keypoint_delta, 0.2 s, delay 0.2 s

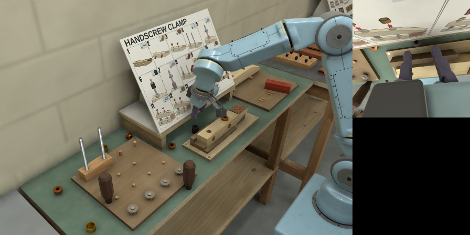R 64 581 858, -17 97 17, 62 -3 79, 35. Base. Camera 665, 0 57 82, 100 0 0

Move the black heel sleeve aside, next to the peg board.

R502511497483494507488498503 B500500500
